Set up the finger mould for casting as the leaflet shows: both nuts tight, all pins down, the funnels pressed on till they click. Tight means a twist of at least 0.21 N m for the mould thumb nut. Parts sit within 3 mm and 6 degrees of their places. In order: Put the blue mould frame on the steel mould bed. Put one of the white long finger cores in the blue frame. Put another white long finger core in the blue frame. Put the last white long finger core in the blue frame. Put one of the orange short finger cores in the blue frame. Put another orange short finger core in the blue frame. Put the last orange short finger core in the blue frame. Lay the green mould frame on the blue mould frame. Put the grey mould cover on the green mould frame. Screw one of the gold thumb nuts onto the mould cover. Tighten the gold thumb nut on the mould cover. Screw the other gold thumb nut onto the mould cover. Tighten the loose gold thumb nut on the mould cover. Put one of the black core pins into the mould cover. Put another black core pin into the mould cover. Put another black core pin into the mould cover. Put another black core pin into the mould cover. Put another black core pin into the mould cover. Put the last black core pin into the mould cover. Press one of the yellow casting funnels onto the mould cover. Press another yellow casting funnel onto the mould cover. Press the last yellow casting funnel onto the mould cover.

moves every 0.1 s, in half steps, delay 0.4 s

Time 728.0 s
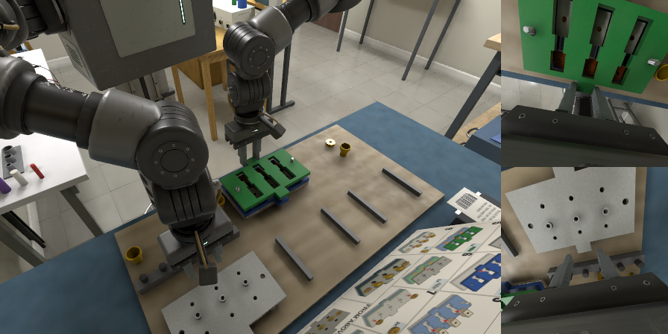C545 R478625306500600500417500444044e424526304 L499626378500600500417500444029e543529409

L500510500
hold
hold
hold
hold
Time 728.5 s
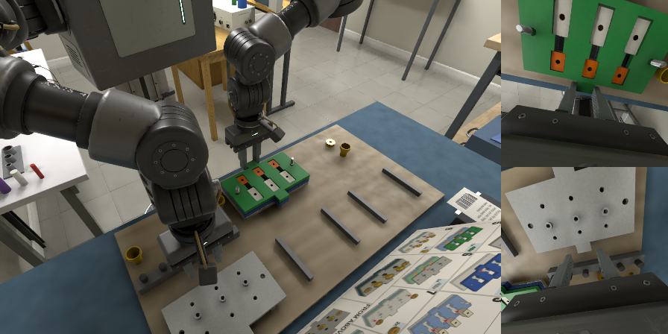C545 R478625306500600500417500444044e424526304 L499629378501600499417500444029e543532408

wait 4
R500516500
R500534500
R498540501
R500530500
R501518502
R501512502500500500460 L500500500500500500514
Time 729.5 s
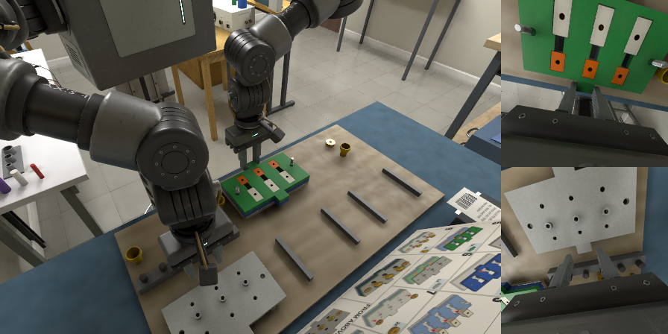C545 R478627306500600500417500444044e424526304 L499630378501600499417500444029e543532408

R500504500500500500460 L500500500500500500513
R500502500500500500460
R500500500500500500460
R500500500500500500470
hold
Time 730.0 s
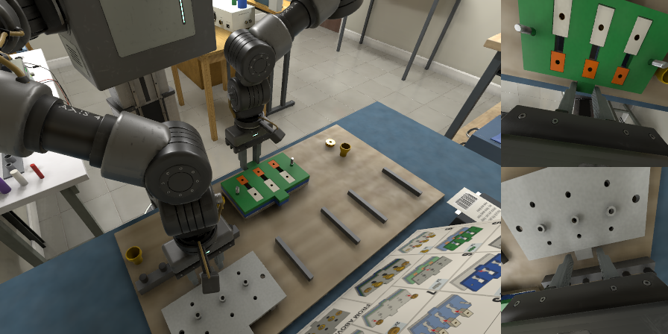C545 R478633306500600500417500444044e425531304 L499630378500600499417500444029e543532408

R500498500 L500498500
R500490500 L500486500
R499478503 L504474502500496500500
R504464514 L521468511500484500500
R511454533 L544470522500466500503
R521452565 L573474535500442500500
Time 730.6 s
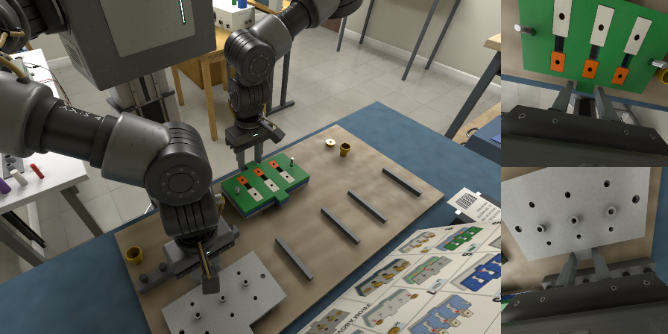C545 R478633306500600500417500444029e425531304 L499630378501600499417500444042e543532408

R529454590 L597480544500426500500
R532462607 L608488551501416502495
R534470610e553478533 L612492554501414502500
R532476611 L611496552500414500500
R533480613 L611498552500414500506e549496596
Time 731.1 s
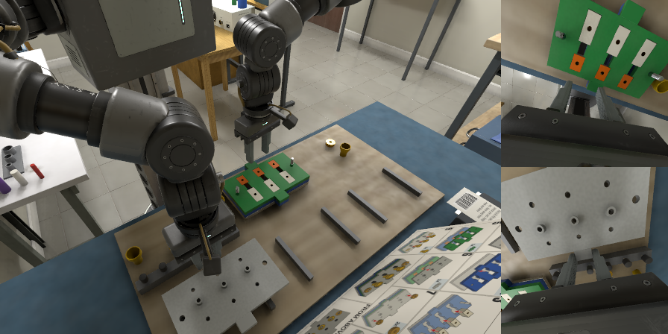C545 R479625311500600500417500444029e426526305 L506623382501600499431500428045e550528415

R532484611 L611500552500412500500
R533486613 L611502552500414500500
R533490613 L605506549500418500500
R535494615 L595512545500426500500
R534498610 L572512534500442500500
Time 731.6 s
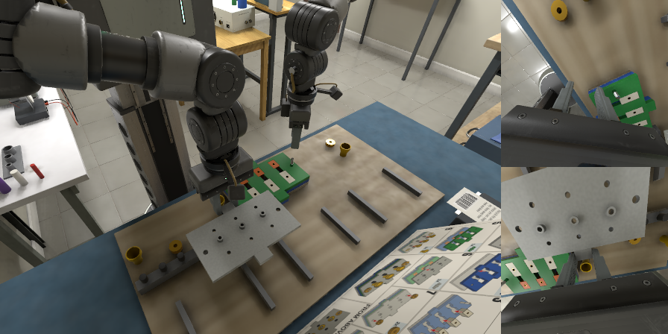C545 R487618337500600500417500444029e438522313 L533621394500600500495500400040e565527438

R531502605e564502571 L550512524502460499500
R524506586 L525510511502480499500
R517510562 L512508504502492499500
R508512533499500498500 L503506501
R505512511
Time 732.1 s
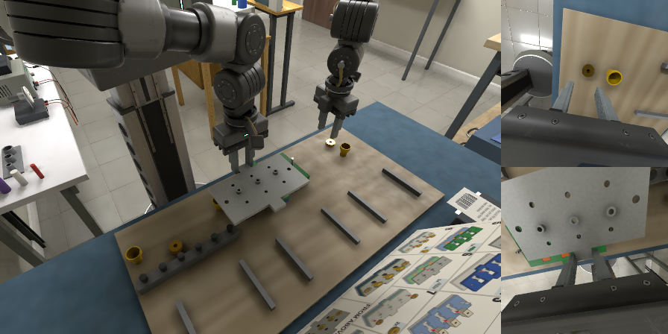C545 R495616365500600500417500444029e454523327 L557623405499600500556500417040e572530458

R501510502 L499500498499500498500
R500506500
hold
hold
hold
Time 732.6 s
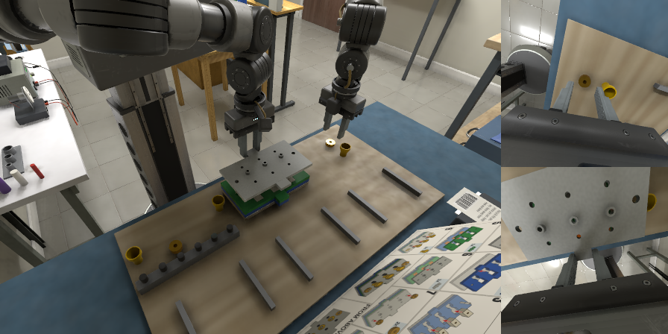C545 R499618378500600500417500444029e462524337 L560625407500600501564501423040e573531460

R497502499
R497504499
R497506499
R498506501
R500508500
R500508500
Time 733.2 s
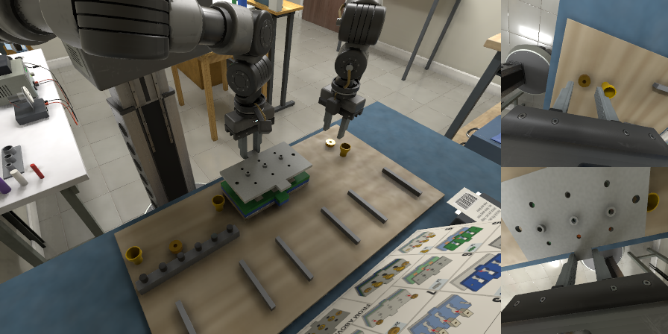C545 R499620378500600500417500444029e462525337 L560625406500600500564500423040e573531460

R499508498505500497500
R499508498510500497500
R499510498511500498500
R499510498
R499510498
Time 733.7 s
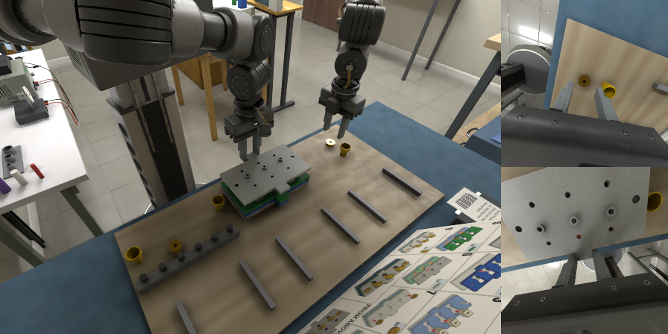C545 R499622378500600500417500444029e463527337 L560625406500600500564500423040e573531460

R500510500497500502500
R498510501495500503500
R498510501491500501500
R500510500490500499500
R498510501
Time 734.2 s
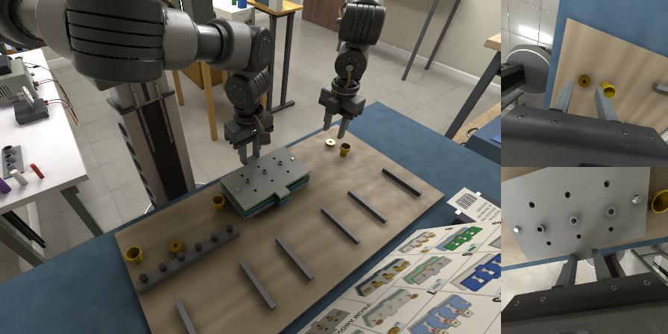C545 R499624378501600506418504443029e460530333 L560625406500600500564500423040e573531460

R498508501496500500500
hold
hold
hold
hold
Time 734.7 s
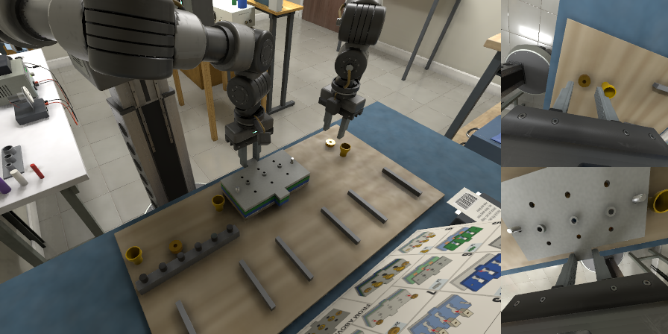C545 R499627378500600500418500443029e463531337 L560625406500600500564500423040e573531460

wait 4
R500498500 L499514498
L499530498
L497542499
L498542501
L498532501
L500520500
L500510500
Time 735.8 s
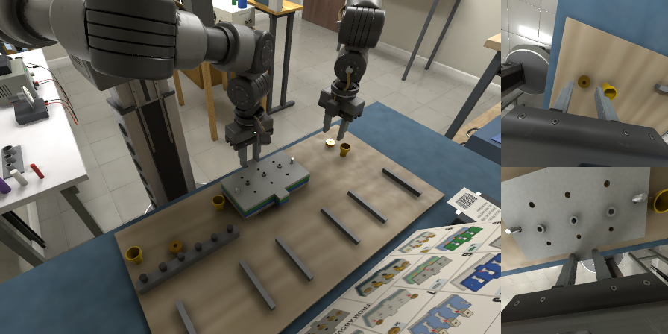C545 R499627378500600500418500443029e463531337 L560627406500600500564500423040e573533459

R498500501500500500515 L500506500500500500460
R498500501500500500513 L498504501
hold
R500500500
R500498500 L500498500
